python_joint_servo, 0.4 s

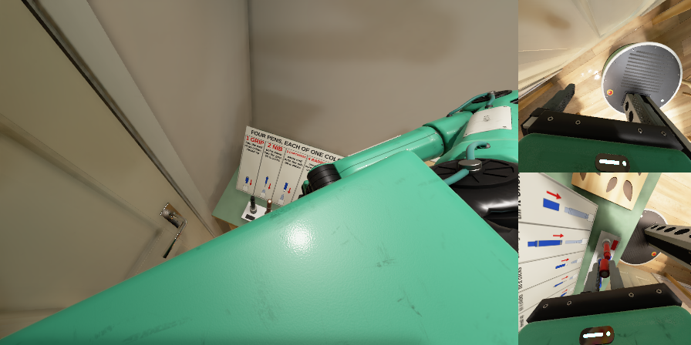R joints 44 69 -98 140 -142 73 9, 253 -275 1009, 0 0 -100, -95 32 0, 17. L joints -36 24 -19 95 8 -53 25, 130 289 706, 0 0 -100, 0 -100 0, 110. Torso joints 900. Base. Head -26 60. Camera 111 -29 1674, 45 -22 -87, -43 -90 0
right.servo_j([0.770, 1.205, -1.710, 2.440, -2.471, 1.271, 0.152])
right.gripper.move(0.017)
left.servo_j([-0.628, 0.420, -0.339, 1.659, 0.144, -0.929, 0.435])
left.gripper.move(0.110)
torso.move(0.900)
base.move(0.000, 0.000, 0.000)
head.move(-0.450, 1.050)

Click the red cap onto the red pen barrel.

right.servo_j([0.738, 1.179, -1.722, 2.409, -2.511, 1.256, 0.169])
right.gripper.move(0.000)
